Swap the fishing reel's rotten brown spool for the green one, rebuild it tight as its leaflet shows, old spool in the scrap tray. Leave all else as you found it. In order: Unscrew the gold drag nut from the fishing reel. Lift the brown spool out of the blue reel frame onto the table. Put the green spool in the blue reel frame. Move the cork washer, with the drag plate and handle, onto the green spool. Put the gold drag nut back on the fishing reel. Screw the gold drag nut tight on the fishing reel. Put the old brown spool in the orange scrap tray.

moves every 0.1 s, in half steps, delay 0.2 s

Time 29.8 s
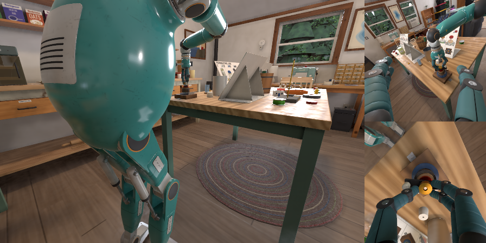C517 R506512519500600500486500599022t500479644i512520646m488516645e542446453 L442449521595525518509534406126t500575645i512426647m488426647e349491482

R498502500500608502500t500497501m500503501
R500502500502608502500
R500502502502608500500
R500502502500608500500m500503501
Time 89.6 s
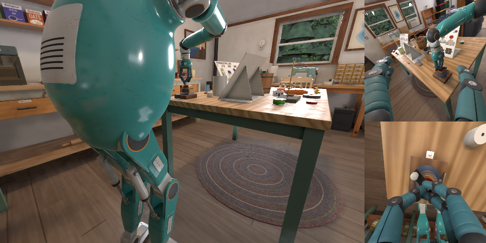C517 R505512520500600501591500459000t500494645i512502644m488494642e541445454 L442449521595525518509534406126t500575645i512426647m488426647e349491482

R509504493498392498500
R511502496498392498500
R511502498498392498500
R512502500498392498500i500496498
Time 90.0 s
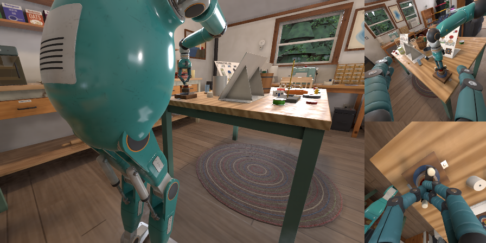C517 R505512519499600501592500540000t500494644i512502644m488495643e541446453 L442449521595525518509534406126t500575645i512426647m488426647e349491482

R512502502500392498500
R512502502500394498500
R512502504500392498500
R509502506500400498500
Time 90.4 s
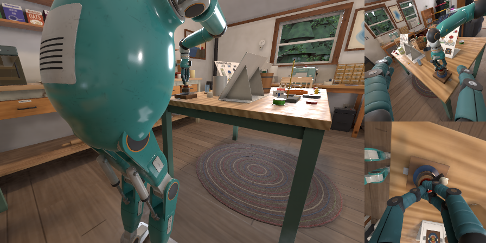C517 R505511518499600500533500594000t500494644i512502644m488494643e541446453 L442449521595525518509534406126t500575645i512426647m488426647e349491482

R509502506500440498500t500504497i500502500m500507501
Rt500491500i500513502m500520504
R509502507500504498500t500483501i500520503m500524504
R505502507500520498500t500481501i500519502m500524504
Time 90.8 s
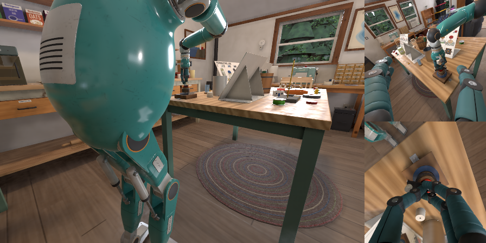C517 R505511518499600499467500594000t500494644i512502644m488494642e542446453 L442449521595525518509534406126t500575645i512426647m488426647e349491482

R500502502500554500500t500487501m500518502
R500500498502588500500
R500502498502604500500t500496501m500510501
R498504500500608502500t500495501i500503501m500509501
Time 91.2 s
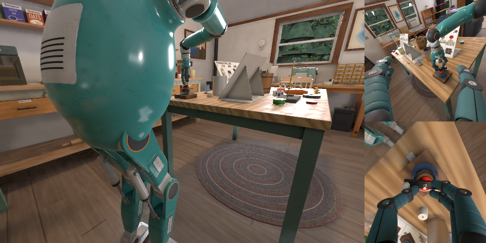C517 R506512519500600500485500599024t500478645i512521646m488517646e541446454 L442449521595525518509534406126t500575645i512426647m488426647e349491482

R498504500500608502500m500509501
R498504500500608500500t500494501i500503501
R498504502500606500500m500509502
R498504502500606502500t500493502
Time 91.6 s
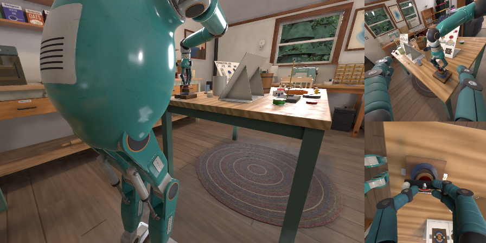C517 R506511518500600500561500579026t500478645i512522646m488521646e542446453 L442449521595525518509534406126t500575645i512426647m488426647e349491482

R498504502502608502500t500493502i500503500m500509501
R500504502500608500500
R500504502500608500500t500493502i500504501m500507501
R499504504500606500500i500504501
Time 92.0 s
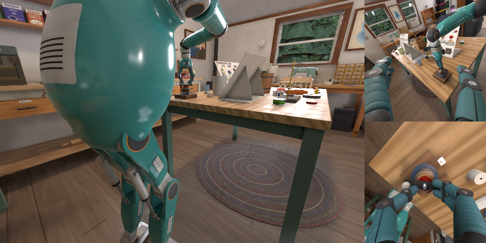C517 R506511518500600500600500509029t500477645i512522646m488524647e542445453 L442449521595525518509534406126t500575645i512426647m488426647e349491482

R501504504502606500500
R503504505502608500500t500492501
R506506503500608500500t500493501
R506506503500608500500t500493501m500505501
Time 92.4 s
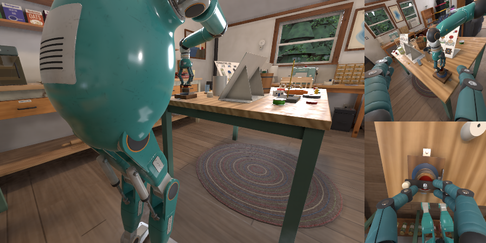C517 R505511518500600500575500434031t500476646i512523646m488525646e542445453 L442449521595525518509534406126t500575645i512426647m488426647e349491482

R506506503500608500500
R508506501500608500500i500503501m500504501
R508506499500608500500
R508506499500608500500m500503501
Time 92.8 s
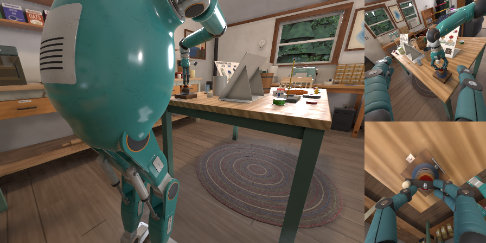C517 R505511519500600500503500400033t500475645i512524647m488525647e541445454 L442449521595525518509534406126t500575645i512426647m488426647e349491482

R508506499500608500500
R509506497500608500500m500503501
R507506497500608500500m500502501
R507506495500610500500t500495502
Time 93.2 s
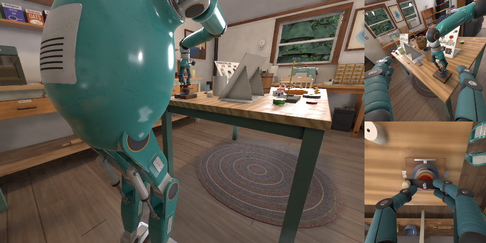C517 R505511519500600500429500429033t500474645i512524647m488525647e541445454 L442449521595525518509534406126t500575645i512426647m488426647e349491482

R505506495500608500500m500501500
R505506495498608500500t500502501i500497501m500496500
R503506494498608500500t500506500i500495500m500493499e500494500
R501506496500600500500t500507499i500494499
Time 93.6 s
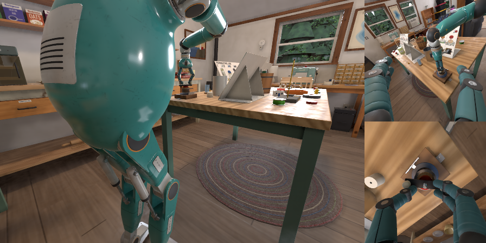C517 R506511519500600501400500504033t500474646i512524647m488525647e542445453 L442449521595525518509534406126t500575645i512426647m488426647e349491482

R499504496500562500500t500507499i500493499m500493499
Rt500506500i500494500m500495500
R500502500t500505500m500495500
Rt500505500i500495500m500495500
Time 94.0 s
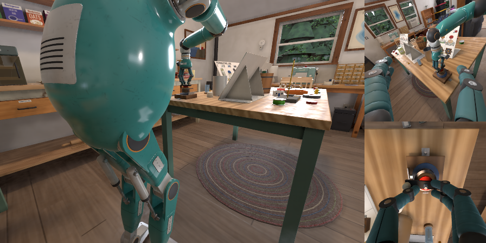C517 R506512519500600500425500566020t500481646i512518646m488519647e542444454 L442449521595525518509534406126t500575645i512426647m488426647e349491482

Rt500506500i500494500m500495500
Rt500505500i500494500m500495500
Rt500505500i500494500m500495500
Rt500506500i500494500m500495500
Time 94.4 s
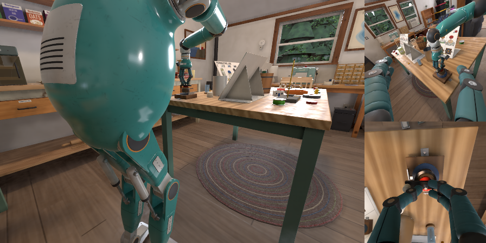C517 R506512519500600500425500566007t500488646i512511647m488512647e541444454 L442449521595525518509534406126t500575645i512426647m488426647e349491482

Rt500496500i500504500m500503500 L498506500
Rt500490499i500510500m500508500 L486526498493494505500
R498498500t500488499 L474550496488488510500
R498486500t500493499 L467568493484484512500
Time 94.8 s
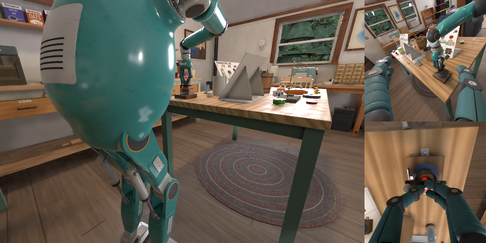C517 R506512519500600500425500566000t500490646i512507647m488509647e542444454 L442449521595525518509534406126t500575645i512426647m488426647e349492482

R500472500t500499500 L461578492482482513500
R500464500 L457586491481482517500
R502464500 L455592491479480517500
R502466500 L455594489477478517500
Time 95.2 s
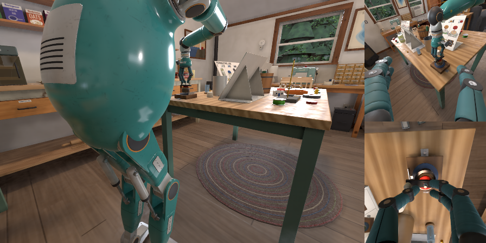C517 R506509519500600500425500566019t500480645i512517647m488517647e542443454 L435463520590535525517524405126t500575645i512426647m488426647e343495470

R500472500 L455594491477478519500
R500484500 L455594491479480519500
L453594490479480519500
R500500500 L453594490477478519500
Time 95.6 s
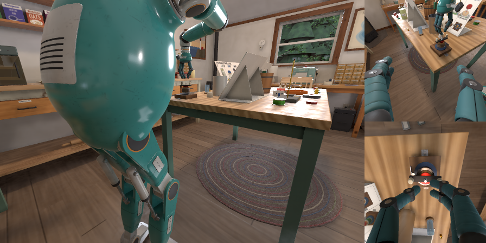C517 R506501519500600500425500566018t500482645i512517647m488517647e542439453 L425484518580551532530512405126t500575645i512426647m488426647e338498454

L455596491477478519500
L455594491477478519500e498504459
L455594493479478519500
L455594493479480519500
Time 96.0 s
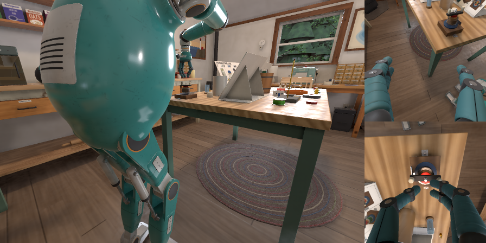C517 R506500519500600500425500566018t500482645i512517647m488517647e542438453 L414506515566567533544501410126t500575645i512426647m488426647e336498442

L455594491477480519500
L453594492477478519500
L455596493479478519500e510512487
L455594493479478519500e513516492
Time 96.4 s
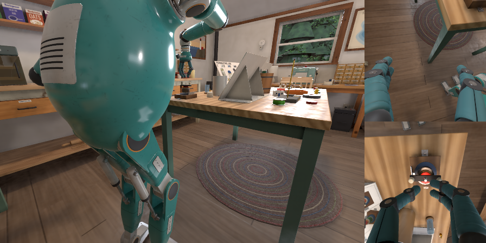C517 R506501519500600500425500566018t500482645i512517647m488517647e542438453 L403527513551581530558493419126t500575645i512426647m488426647e336499435

L455594493479478517500e512514498
L454594495479480519500e514514504
L457596493477478519500e517516511
L457594493479478519500e518518513
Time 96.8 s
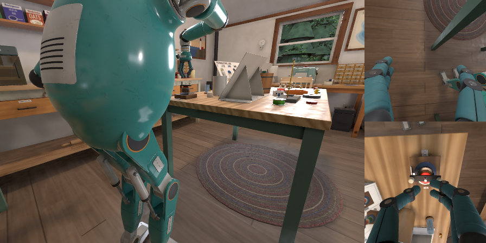C517 R506501519500600500425500566018t500482645i512517647m488517647e542438453 L392549511535591523572490432126t500575645i512426647m488426647e338501433

L455596493479480519500e522522518
L454594495479480519500e523522522
L454594495479478519500e526522526
L455594493479478519500e529522531
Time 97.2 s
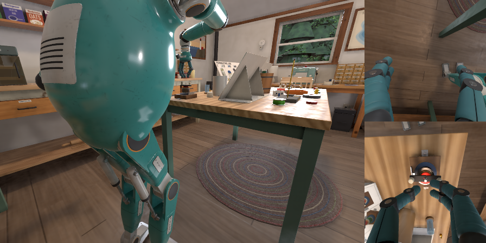C517 R506501519500600500425500566018t500482645i512517647m488517647e542439453 L381571509519598511584490446126t500575645i512426647m488426647e342505436

L457594493479480517500e532524538
L458590495479480517500e536524542
L464584496481482517500e539522545
L478568499486486514500
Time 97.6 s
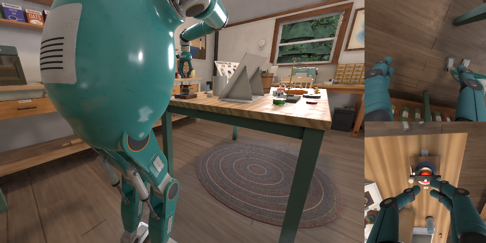C517 R506501519500600500425500566018t500482645i512517647m488517647e542438453 L371592507505600496592494462126t500575645i512426647m488426647e349510443

L490550498490490511500
L498526500495494505500
L500508502
hold
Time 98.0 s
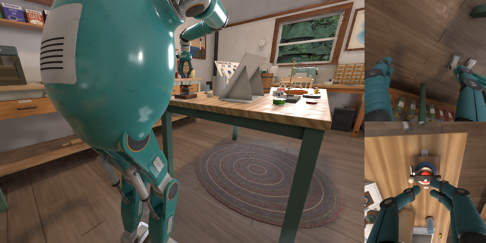C517 R506501519500600500425500566018t500482645i512517647m488517647e542438453 L365607506496599484596499473126t500575645i512426647m488426647e357514452

hold
L500500500503460507500
L500500500504420513500e509506495
L500500500504408515500e500500500
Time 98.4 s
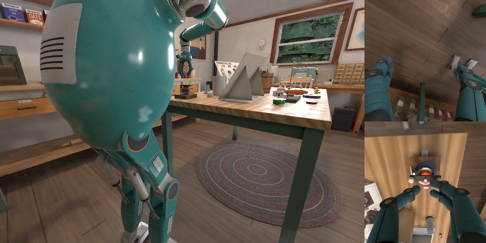C517 R506501519500600500425500566018t500482645i512517647m488517647e542438453 L365608506496598483597500474126t500575645i512426647m488426647e357515453

L500500502503408517500
L500500500506406515500e502502498
L502498500506406515500e496498499
L498500500504406515500e498500500
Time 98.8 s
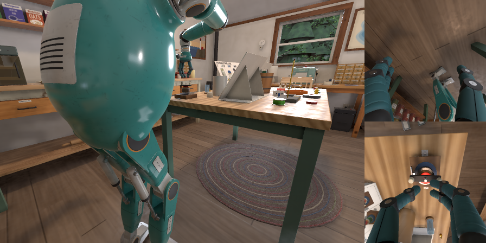C517 R506501519500600500425500566018t500482645i512517647m488517647e542438453 L365609506495598483592511538126t500575645i512426647m488426647e359516452

L500502500504408515500e500502500
L502498502506408515500e500500500
L500498500505406517500e500498500
L498500498503406517500e500500500
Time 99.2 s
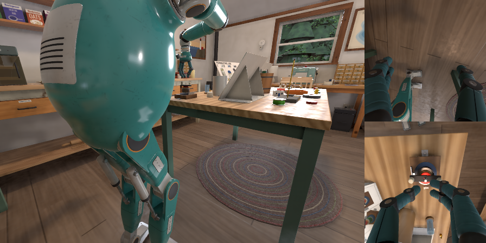C517 R506501519500600500425500566018t500482645i512517647m488517647e542438453 L365609506496598483543517589126t500575645i512426647m488426647e359516452

L498502500504414515500e502502500
L500500500503446509500
hold
L500500498500498500500
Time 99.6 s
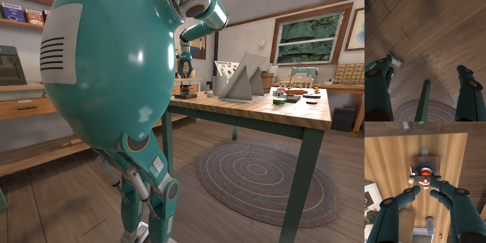C517 R506501519500600500425500566018t500482645i512517647m488517647e542439453 L365608506495598483474515595126t500575645i512426647m488426647e359516452

L500502500
hold
L500500500500494500500
L500500500503460507500e496496501
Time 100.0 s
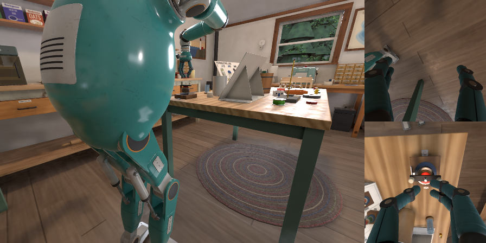C517 R506501519500600500425500566018t500482645i512517647m488517647e542438453 L365608506495598483466514593126t500575645i512426647m488426647e359516452

L500500500504424513500e493494503
L500500500504410515500
L500500500504406515500e502502498
L502500500506406515500e493496503
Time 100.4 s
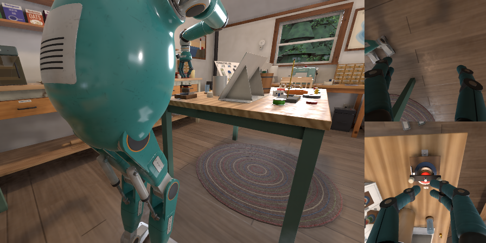C517 R506500519500600500425500566018t500482645i512517647m488517647e542438453 L365608506495599483439510579126t500575645i512426647m488426647e358515452

L500500500506406515500e500500500
L500500500504406515500e502502500
L500500500504406515500e498500502
L500500500505406517500e502502498
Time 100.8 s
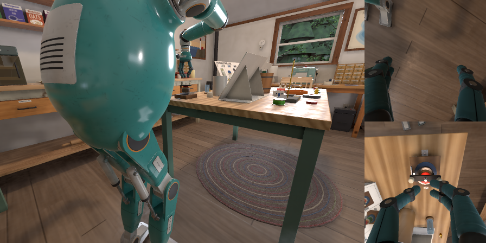C517 R506500519500600500425500566018t500482645i512517647m488517647e542438453 L365608506495599484402499519126t500575645i512426647m488426647e359516452

L500498500504412515500
L500500500503446509500
L500502500502482502500
hold
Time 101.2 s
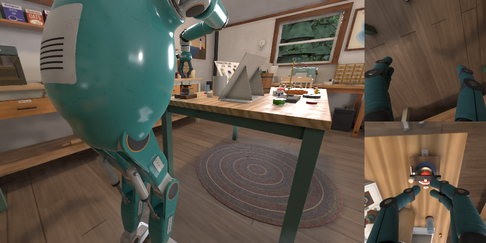C517 R506500519500600500425500566018t500482645i512517647m488517647e542438453 L365608506495598483414488451126t500575645i512426647m488426647e360517452

L500500500500500500500
hold
L500500500500498500500t500496500i500504500m500504500
L500500500500488502500t500495500i500505500m500505500
L500500500501478504500t500495500i500505500m500505500
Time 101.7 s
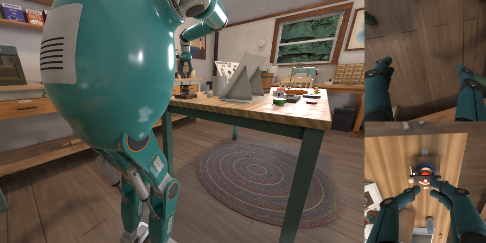C517 R506501519500600500425500566018t500482645i512517647m488517647e542438453 L365608506495599483418487444126t500575645i512426647m488426647e361517451

L500500500501474504500t500496500i500504500m500504500
L500500500501474504500t500496500i500505500m500505500
L500500500501474504500
L500498500501474504500t500497500i500504500m500504500
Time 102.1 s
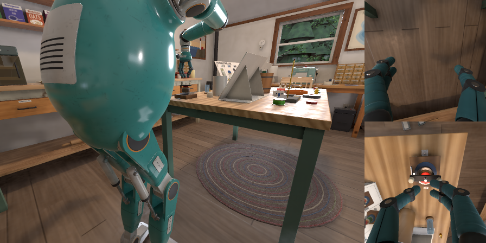C517 R506501519500600500425500566018t500482645i512517647m488517647e542438453 L365608506496598483427485433120t500569646i512432647m488432647e362518451

L500500500501474504500t500497500i500504500m500504500
L500500500501474504500t500497500i500504500m500504500
L500500500501474504500t500497500i500504500m500504500
L500500500501474504500t500497500i500504500m500504500
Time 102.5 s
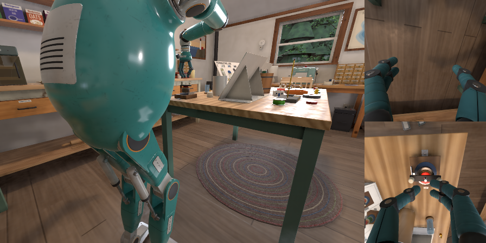C517 R506501519500600500425500566018t500482645i512517647m488517647e542438453 L365608506496599483443484420111t500565646i512437647m488437647e364519450

L500500500501472504500t500497500i500504500m500504500
L500500498501474504500t500497500i500504500m500504500
L500500500499486504500t500497500i500504500m500504500
L500500500500496502500t500497500i500504500m500504500
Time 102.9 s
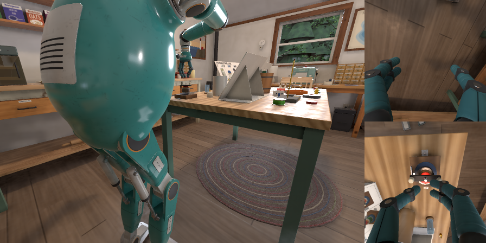C517 R506501519500600500425500566018t500482645i512517647m488517647e542438453 L365608506496599483462483409102t500561646i512442647m488442647e366520449

Lt500497500i500504500m500504500
Lt500497500i500504500m500504500
Lt500496500i500504500m500504500
Lt500496500i500505500m500505500
